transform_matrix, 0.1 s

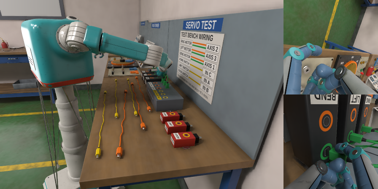R 638 -154 909, 41 66 -63, 82 3 57, 0, tips 0 26 79, 18 0 126, 0 18 126, 15 0 93. L 408 397 1015, 8 68 -73, -64 60 48, 0, tips 0 -26 79, 28 0 123, 0 -28 123, 15 0 92. Base. Camera -210 -987 1256, 58 71 -39, 77 -63 0
right matrix: -0.390 0.822 0.414 0.638 0.753 0.026 0.657 -0.154 0.530 0.568 -0.630 0.909; gripper: 0.000; thumb: 0.000 0.026 0.079; index: 0.018 0.000 0.126; middle: 0.000 0.018 0.126; ring: 0.015 0.000 0.093
left matrix: -0.766 -0.638 0.084 0.408 -0.427 0.601 0.675 0.397 -0.481 0.481 -0.733 1.015; gripper: 0.000; thumb: 0.000 -0.026 0.079; index: 0.028 0.000 0.123; middle: 0.000 -0.028 0.123; ring: 0.015 0.000 0.092
base: 0.000 0.000 0.000

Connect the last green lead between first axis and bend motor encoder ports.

right matrix: -0.388 0.824 0.413 0.638 0.754 0.026 0.657 -0.156 0.530 0.566 -0.631 0.906; thumb: 0.000 0.023 0.084; index: 0.006 0.000 0.121; middle: 0.000 0.006 0.121; ring: 0.019 0.000 0.083
left matrix: -0.766 -0.638 0.083 0.408 -0.427 0.601 0.675 0.397 -0.481 0.482 -0.733 1.015; thumb: 0.000 -0.023 0.085; index: 0.027 0.000 0.123; middle: 0.000 -0.028 0.124; ring: 0.018 0.000 0.084
